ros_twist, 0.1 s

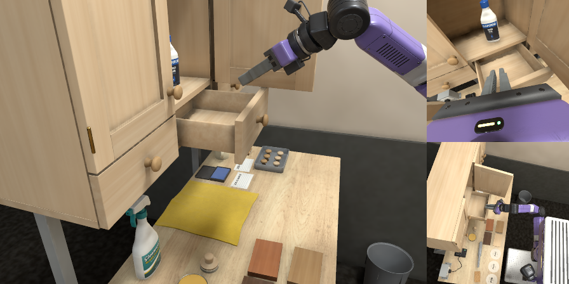R 833 -318 1508, 80 -17 -58, -21 -98 0, 10. Camera 634 450 1722, 32 -84 -44, -94 -34 -2

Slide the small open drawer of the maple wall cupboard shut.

twist: {linear: {x: -0.152, y: 0.019, z: -0.164}, angular: {x: 0.02, y: -0.06, z: 0.28}}
gripper: {position: 0.000}
